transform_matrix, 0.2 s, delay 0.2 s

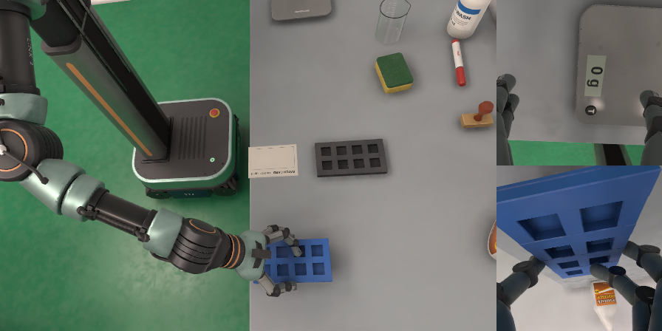R 492 -670 907, 65 0 -76, 9 99 7, 62, tips 0 -45 145, 12 51 146, -12 19 144. L 544 237 916, 0 0 -100, 0 -100 0, 126, tips 0 75 145, 12 -74 147, -12 -74 147. Camera 522 -800 1682, -14 41 -90, 99 0 -15
right matrix: -0.759 0.089 0.645 0.492 0.115 0.993 -0.002 -0.670 -0.641 0.073 -0.764 0.907; gripper: 0.062; thumb: 0.000 -0.045 0.145; index: 0.012 0.051 0.146; middle: -0.012 0.019 0.144
left matrix: 1.000 0.000 -0.002 0.544 0.000 -1.000 0.002 0.237 -0.002 -0.002 -1.000 0.916; gripper: 0.126; thumb: 0.000 0.075 0.145; index: 0.012 -0.074 0.147; middle: -0.012 -0.074 0.147

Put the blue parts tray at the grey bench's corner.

right matrix: -0.755 0.099 0.648 0.485 0.122 0.992 -0.009 -0.705 -0.644 0.072 -0.762 0.871; gripper: 0.047; thumb: 0.000 -0.024 0.142; index: 0.012 0.020 0.143; middle: -0.012 0.018 0.144
left matrix: 1.000 0.000 -0.001 0.544 0.000 -1.000 0.001 0.237 -0.001 -0.001 -1.000 0.916
